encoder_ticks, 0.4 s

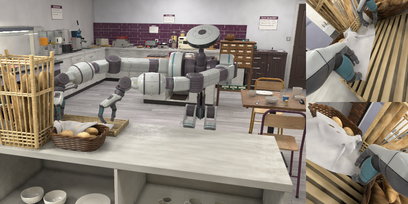R joints -50 113 59 45 133 -51 -44, 784 -816 987, 1 0 -100, 99 15 1, 33, tips 21 31 153, 30 85 155, 6 85 155. L joints 114 -22 -89 53 62 -60 40, 724 -511 986, 1 0 -100, -75 66 -1, 35, tips 21 -30 153, 30 -86 154, 6 -86 154. Torso joints 438. Camera 2397 190 1599, -94 -23 -27, -24 97 1
1482,3337,2721,2555,3557,1468,1542,33,21,31,153,30,85,155,6,85,155,3340,1797,1036,2651,2758,1367,2505,35,21,-30,153,30,-86,154,6,-86,154,438

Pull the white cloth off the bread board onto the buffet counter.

1461,3358,2740,2514,3587,1440,1489,34,21,32,153,30,85,155,6,85,154,3343,1791,1031,2645,2736,1353,2557,35,21,-30,153,30,-85,154,6,-85,154,438
